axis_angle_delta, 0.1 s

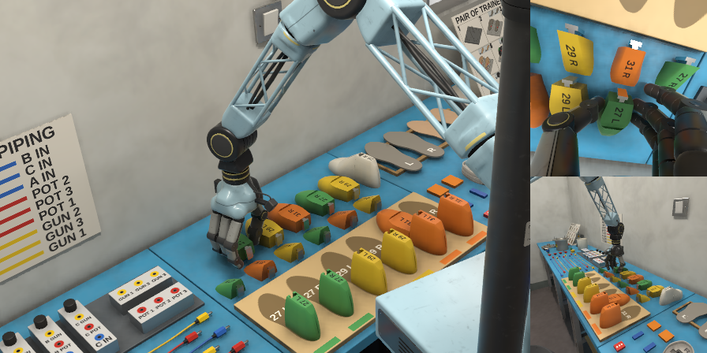R 730 227 43, -1 3 -100, -41 91 3, 44, tips 0 -35 177, 30 50 178, 0 32 180, -30 32 181. Camera -557 700 1067, 78 -33 -53, -44 -89 -9

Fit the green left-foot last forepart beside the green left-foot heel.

position: 0.0 0.0 0.0; rotation: 0.19 -0.98 0.00 0.1; gripper: 2.9; thumb: 0.0 2.2 -0.7; index: 0.0 0.0 0.0; middle: 0.0 -1.5 -0.4; ring: 0.0 -1.3 -0.3
